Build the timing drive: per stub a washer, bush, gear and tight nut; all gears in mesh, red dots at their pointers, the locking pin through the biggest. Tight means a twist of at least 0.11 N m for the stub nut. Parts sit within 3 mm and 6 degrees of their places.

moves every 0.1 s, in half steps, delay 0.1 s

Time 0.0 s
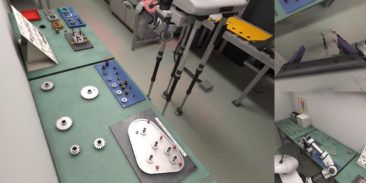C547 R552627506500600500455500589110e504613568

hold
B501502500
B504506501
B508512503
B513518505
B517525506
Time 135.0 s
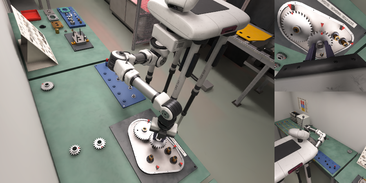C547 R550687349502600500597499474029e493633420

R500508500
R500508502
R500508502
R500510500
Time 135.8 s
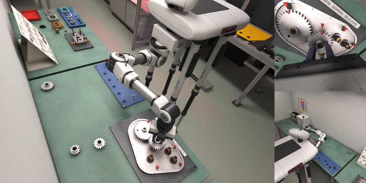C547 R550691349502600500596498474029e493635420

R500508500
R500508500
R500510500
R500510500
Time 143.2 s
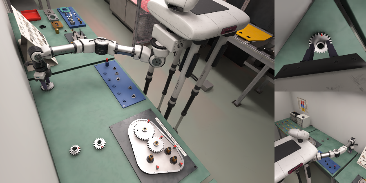C547 R387706438500600499499501600040e463655485

hold
hold
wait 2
R502488498502502500500
R507470495502504500500
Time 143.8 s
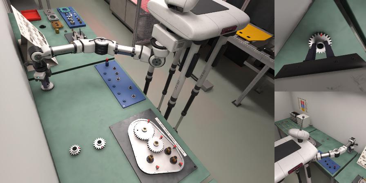C547 R387706438500600499499501600029e463655485

R524436481500518502500
R548410465498534502500
R581404445500556502500
R603418430500572500500
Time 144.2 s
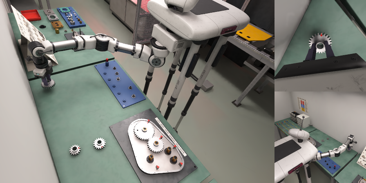C547 R396691432499600499521501598029e465648489

R616450419500580500500
R618478417498582500500
R618496417498582500500
R618498417498582500500
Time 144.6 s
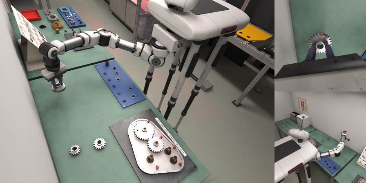C547 R416685418499600500564501577029e466644492

R621498416498582500500
R621496416498584500500e498492466
R621498416500584500500
R619498415500582500500
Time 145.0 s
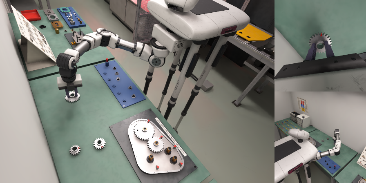C547 R440685402499600500596501529029e466642488

R618498417498582500500
R618496417498582502500
R620496418498582500500
R620496418498582500500
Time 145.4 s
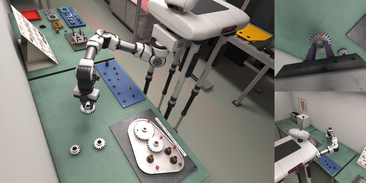C547 R467685383499600500594501467029e467637473

R618496417498584500500
R618496417498584502500
R618496417498582502500
R618496417498582500500
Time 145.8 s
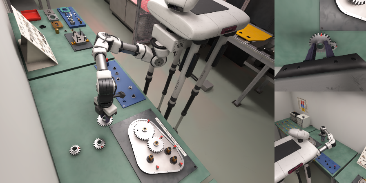C547 R491685367499600500561501421029e473631455

R618496419498582500500e542498400
R618498419498582500500e546508399
R620498418498582500500e556504400
R618496419498584500500
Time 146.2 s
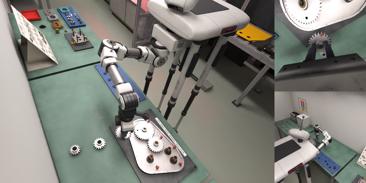C547 R511685353500600500516500401029e479631440

R616496421498580500500
R607496426498576502500
R592500436498564502500
R574502450498552500500
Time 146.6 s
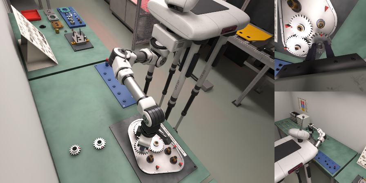C547 R536685336500600501459500409029e498629418

R546506467498534500500
R524508481498520500500
R509506493
hold
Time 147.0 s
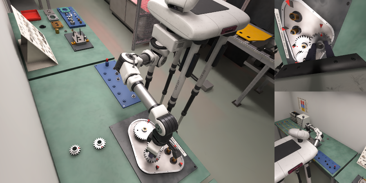C547 R543687331500600500444500417029e503629413

R500498500500500500500
hold
hold
hold
hold
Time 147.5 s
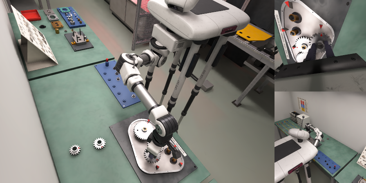C547 R543687331500600500444500417029e504630413

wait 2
R502498502
R502500502500500498500
R502504502
R500508502
R500510502
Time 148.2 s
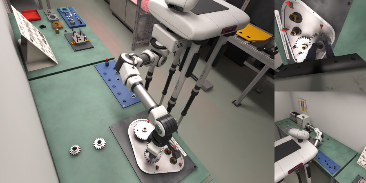C547 R543688332501600500444501417029e503630413

R500508502
R500508500
R500508500
R500510500
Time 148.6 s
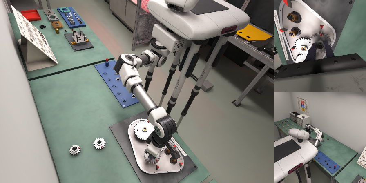C547 R543690332501600500444501417029e503631413

R500508500
R500508500
R500508500
R500510502
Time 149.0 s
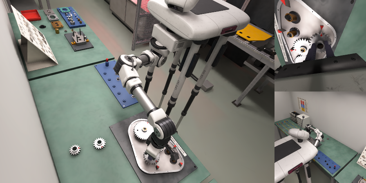C547 R543693332501600500444501417029e502632412

R500510502
R500510500
R500508500
R500508500
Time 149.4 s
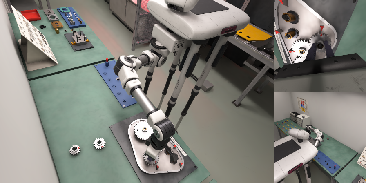C547 R543696332501600500444501417029e502634412

R500508500
R500510500
R500508500
R500506502
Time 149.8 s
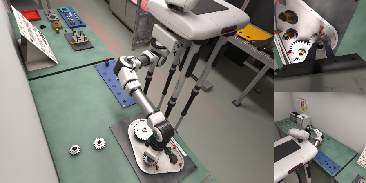C547 R543698332501600500444501417029e502634412

hold
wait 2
R500502500500498500510
R500500500500498500507
hold
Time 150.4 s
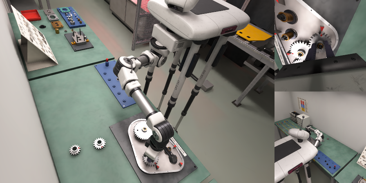C547 R543698332501600500444500417029e501635412

hold
hold
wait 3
R500488500
R500474500
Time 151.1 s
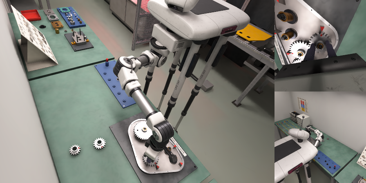C547 R543698332501600500444500417036e502635412

R500454500
R496448502500502500500
R479460506500504500500
R456482513502508500500
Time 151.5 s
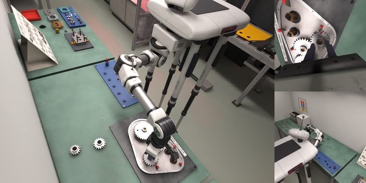C547 R543690332501600500444500417036e502630414

R421496523502516500500
R396500532500520500505
R377500536500524500500
R371500537500524500500
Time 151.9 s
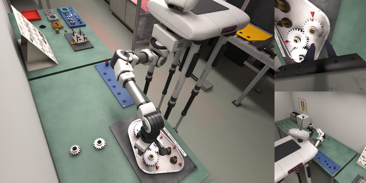C547 R526688337501600500435501424036e492629423

R369500537500524502500
R371500537500524502500
R377502536500524502500
R385506535500522500500
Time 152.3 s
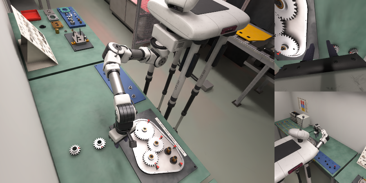C547 R500688344500600500423500436041e484629434

R406518529502518500500
R427530522502514500500
R456540513
R475540507500504502500
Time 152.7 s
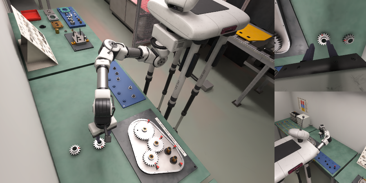C547 R483693349501600500416501446041e479632439

R490528503
R498518500
hold
hold
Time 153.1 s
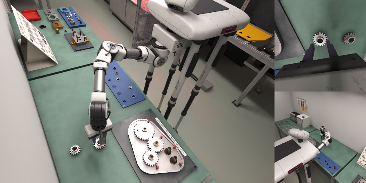C547 R481698349500600500415500447041e478633439

hold
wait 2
R500506500
R500514500498500498500
R500530500
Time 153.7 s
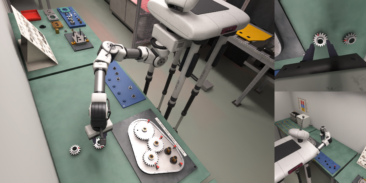C547 R481698349500600500415500447041e478633439

R500538500
R500534498
R500522498
R500510500
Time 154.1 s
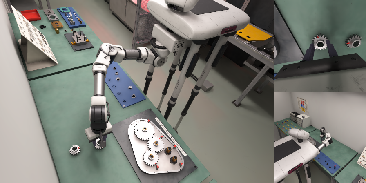C547 R481705349501600500415500447041e477637439

hold
hold
R498500500500500500460
hold
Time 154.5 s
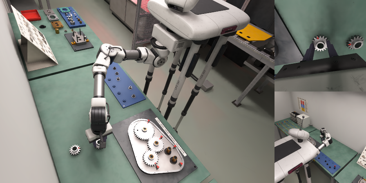C547 R481706349501600499415500447041e477637439

R500500500
hold
hold
hold
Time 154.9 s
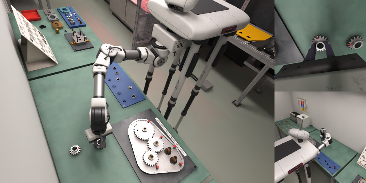C547 R481706349501600499415500447028e477637439

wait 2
R502488500
R506470499500498500500
R529438495500486500500
R557412495500472500500
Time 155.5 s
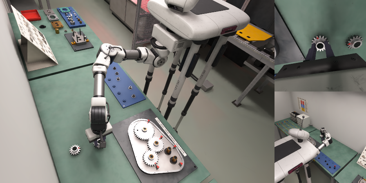C547 R481704349501600500416500446028e477636439

R596408491500454500500
R622420490500442500500
R638452488502434500500e528486465
R641478486502432500500e522520454
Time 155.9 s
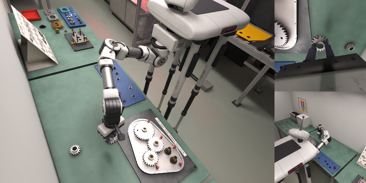C547 R498687348501600499434500425028e482628437

R642498489502432498500e522534446
R640500488500432498500
R642498489500434500500
R640498488500434500500
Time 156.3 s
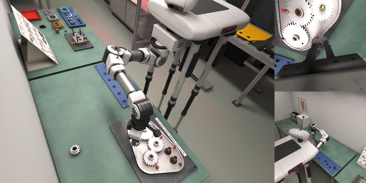C547 R529685346501600500482500402028e490632424

R636500488500434500500
R626500489500438500500
R608502491500448500500
R585504494500460498500
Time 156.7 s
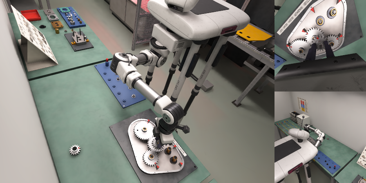C547 R553685344500600500521500402028e499632415

R553508496500474498500
R529508497500486500500
R510506499500494500500
R504504498
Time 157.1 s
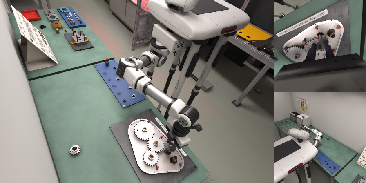C547 R566687343500600501541501409028e506634410

R500500500
hold
hold
R500498500
hold
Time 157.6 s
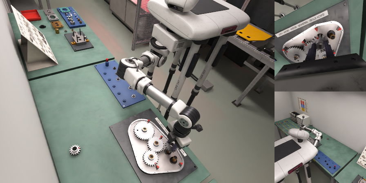C547 R566687343500600501542500409028e505634410

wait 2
R500500500498500500500
R500504500
R498508502
R500510502
R500510502
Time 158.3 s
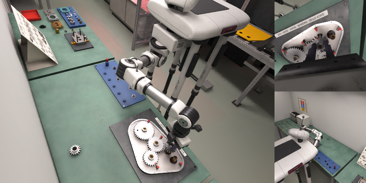C547 R566688343501600500542499409028e505635410

R500510500
R500510500
R500510500
R500510500
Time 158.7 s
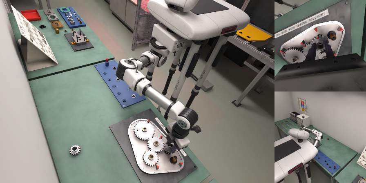C547 R566690343501600500542500409028e505636410

R500510500
R500512500
R500512500
R500510500
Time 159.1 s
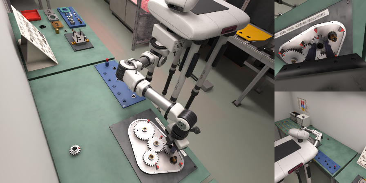C547 R566693343501600500542500409028e504637409

R500508500
R500510500
R500510500
R500510500
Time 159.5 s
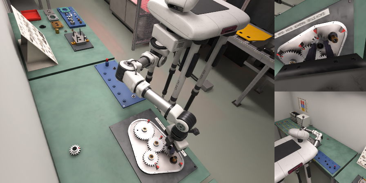C547 R566696343501600500542500409028e504638409

R500510500
R500512502
R500512502
R500508500
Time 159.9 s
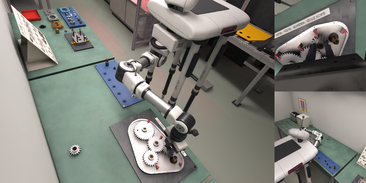C547 R566698343501600500542499409028e504639409

hold
hold
R500502500500498500510
R500502500500498500508
R500502500500500500500
